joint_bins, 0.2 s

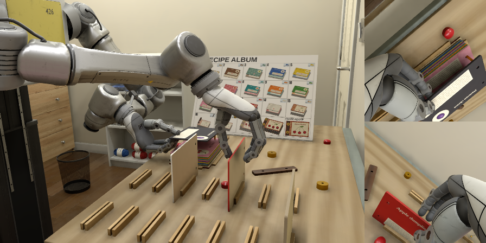R joints 65 44 -71 90 43 -62 64, 772 -159 953, 0 -1 -100, 100 8 0, 24, tips 15 30 134, 25 71 135, 6 71 135, -11 72 131. L joints 36 19 -80 112 -18 -98 -95, 558 6 923, 100 0 3, -3 -6 100, 0, tips 17 -42 133, 25 -57 135, 6 -56 134, -11 -53 132. Torso joints 773. Base. Camera 912 -821 1198, -36 90 -25, 93 36 -4

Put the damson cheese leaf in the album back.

128 128 128 128 128 128 128 59 128 128 128 128 128 128 128 128 128 128 128 128 128 129 129 129 128 129 128 0 128 128 127 128 128 128 128 128 128 128 128 128 128 128 128 128
